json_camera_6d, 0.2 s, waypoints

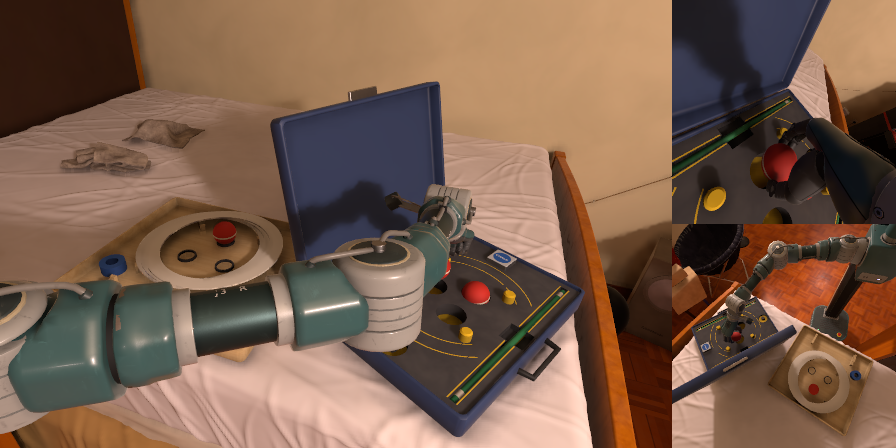R 214 85 923, -3 85 53, 46 -46 76, 53, tips 16 13 124, 24 81 126, 6 81 125, -10 42 57, -22 42 52. Base. Camera 648, 4 -85 -53
{"arm": {"position": [0.214, 0.085, 0.923], "rotation": [-0.888, -0.270, 0.372, 0.459, -0.459, 0.761], "gripper": 0.053, "thumb": [0.016, 0.013, 0.124], "index": [0.024, 0.081, 0.126], "middle": [0.006, 0.081, 0.125], "ring": [-0.010, 0.042, 0.057], "little": [-0.022, 0.042, 0.052]}, "base": [0.000, 0.000, 0.000]}

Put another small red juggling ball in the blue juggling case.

{"arm": {"position": [0.214, 0.088, 0.924], "rotation": [-0.888, -0.270, 0.372, 0.459, -0.458, 0.761], "gripper": 0.039, "thumb": [0.015, 0.020, 0.124], "index": [0.024, 0.078, 0.126], "middle": [0.006, 0.076, 0.125], "ring": [-0.010, 0.042, 0.057], "little": [-0.021, 0.041, 0.053]}, "base": [0.000, 0.000, 0.000]}
